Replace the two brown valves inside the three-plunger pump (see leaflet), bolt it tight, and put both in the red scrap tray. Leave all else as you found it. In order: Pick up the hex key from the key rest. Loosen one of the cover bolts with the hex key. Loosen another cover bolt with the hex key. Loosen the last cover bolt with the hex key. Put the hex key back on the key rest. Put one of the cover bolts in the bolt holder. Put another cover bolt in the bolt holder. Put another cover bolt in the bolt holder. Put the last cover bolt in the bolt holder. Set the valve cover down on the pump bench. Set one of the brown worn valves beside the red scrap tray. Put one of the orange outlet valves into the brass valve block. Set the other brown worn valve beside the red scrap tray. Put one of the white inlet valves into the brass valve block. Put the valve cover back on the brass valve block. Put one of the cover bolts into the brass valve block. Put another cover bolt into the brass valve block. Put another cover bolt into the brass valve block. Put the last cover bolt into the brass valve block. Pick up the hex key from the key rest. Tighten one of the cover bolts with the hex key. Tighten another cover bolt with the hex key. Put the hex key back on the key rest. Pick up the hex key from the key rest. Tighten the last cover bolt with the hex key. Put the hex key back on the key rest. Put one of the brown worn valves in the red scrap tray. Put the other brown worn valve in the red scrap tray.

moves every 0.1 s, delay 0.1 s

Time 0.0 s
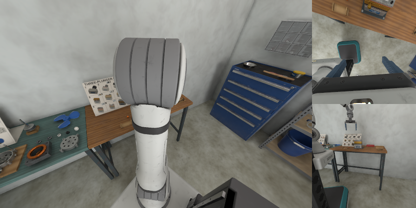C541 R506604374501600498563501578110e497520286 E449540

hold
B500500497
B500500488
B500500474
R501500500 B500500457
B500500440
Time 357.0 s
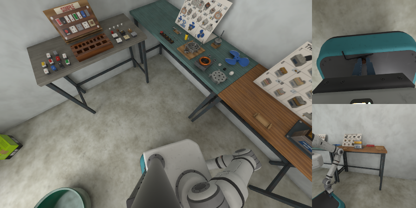C567 R572794218496600501528502404013e623661237 E574566

R514504508
R515503509
R515503509
R514504509
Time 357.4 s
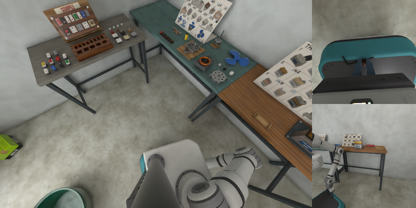C567 R576794220496600500529501404012e623659239 E574566

R512504510
R512504511
R511504511
R509505509
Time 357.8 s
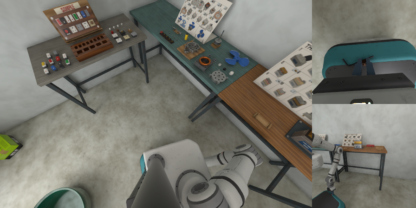C567 R579794223496600500528501404012e622657243 E574566

R507505507
R506504505
hold
hold
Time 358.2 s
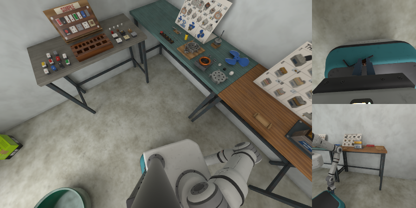C567 R580794225496600500529501404012e622657245 E574566

hold
R502500501
R500496500501501498500
R498494498500508499500
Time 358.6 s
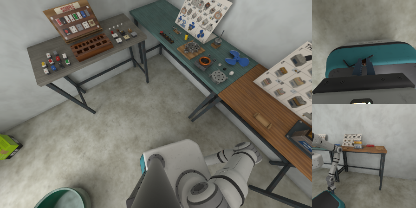C567 R580794225497600501528501404012e622656245 E574566

R497492496500517500500
R501495492500528500500
R504498488500538500500
R506500486500545500500
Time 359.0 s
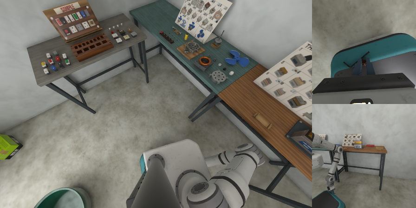C567 R581792222498600501493501400012e625655240 E574566

R506499485500549500500
R505499484500551500500
R504500485500548500500
R503504491499531500500
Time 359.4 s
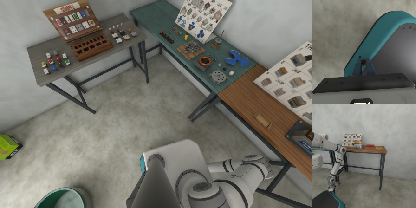C567 R583792215499600503427501432012e629655226 E574566

R503506498
R502505502
R501503502
R502502502
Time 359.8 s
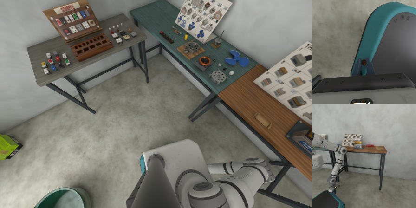C567 R584793215499600502424501435012e629656226 E574566

R503501502
R505500504501497500500
R506500505501494500500
R507500506500491500500
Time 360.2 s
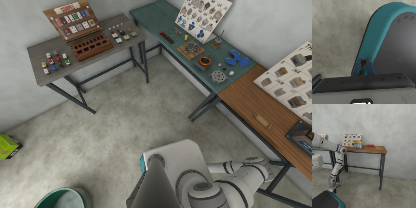C567 R586794217499600502426501432012e629656227 E574566

R508499507500489500500
R509499508500487500500
R509500509500486500500
R508501510500486500500
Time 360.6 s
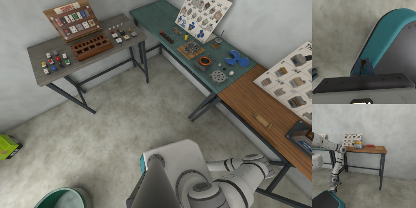C567 R589794220499600502439501421012e628654232 E574566

R507501509500487500500
R506500508500490500500
R504499506500492500500
R503499504
